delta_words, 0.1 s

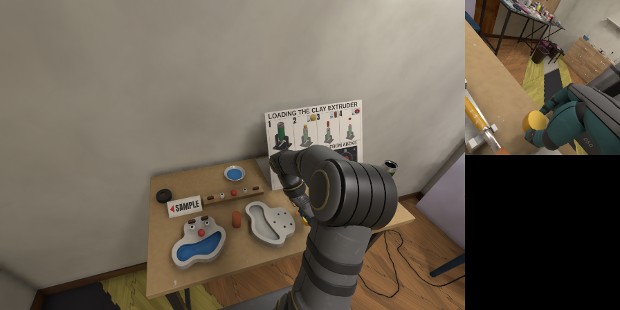R 237 584 375, 15 98 8, 50 0 -87, 15, tips 13 19 104, 12 58 105, 5 36 55. Base. Camera 637, 0 64 76, 100 0 0

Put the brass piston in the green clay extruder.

R right 26 up 52 away 26 ccw 7 close 15t501516495i503483495m500500499 B500500500
